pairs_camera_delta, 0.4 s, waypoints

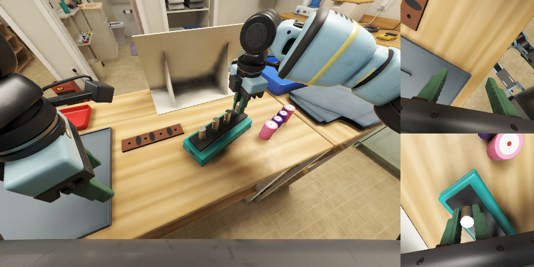R 128 -86 447, 0 63 78, 32 74 -60, 19. L -184 79 240, 0 63 77, 66 58 -47, 66. Base. Head 0 51. Camera 382, 0 -63 -77

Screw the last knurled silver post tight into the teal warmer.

R: position x=+0 y=+1 z=-1 rotation rx=+0.0 ry=+31.3 rz=+38.2 grip=-4 | L: position x=+0 y=+0 z=+0 | head pan=+0.0 tilt=-0.1
